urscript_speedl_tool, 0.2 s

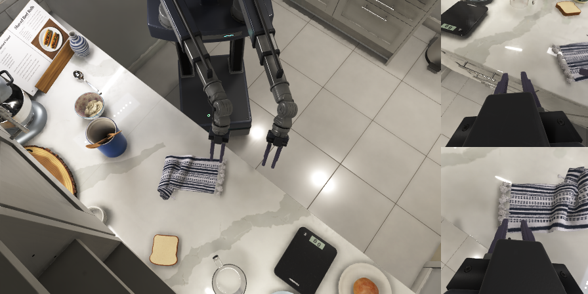R -22 1295 418, -12 79 -60, -98 0 19, 28. L 193 1266 386, -24 67 -70, -97 -10 23, 28. Camera 1343, 0 94 34, 100 0 0

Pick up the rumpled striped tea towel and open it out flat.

speedl(in_tool([0.009, -0.002, -0.006, 0.00, 0.03, 0.00]), a=5) # right
rq_move(164) # right
speedl(in_tool([0.009, 0.001, -0.004, -0.01, 0.03, 0.00]), a=5) # left
rq_move(166) # left
